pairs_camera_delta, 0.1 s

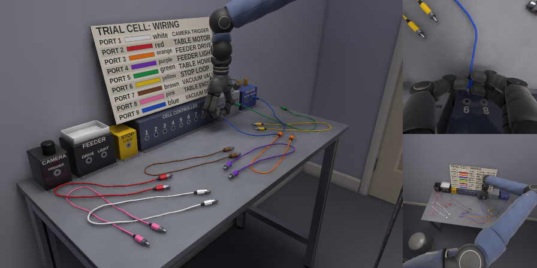R 72 -66 1256, 0 91 42, -69 30 -66, 3, tips 0 -14 159, 15 10 160, -15 12 160. Camera 505, 0 -91 -41

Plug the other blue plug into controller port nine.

position x=-4 y=-2 z=+6 rotation rx=+0.2 ry=+0.0 rz=+0.1 grip=-3 thumb thumb_x=+0 thumb_y=+10 thumb_z=-5 index index_x=+0 index_y=-7 index_z=-4 middle middle_x=+0 middle_y=-7 middle_z=-4
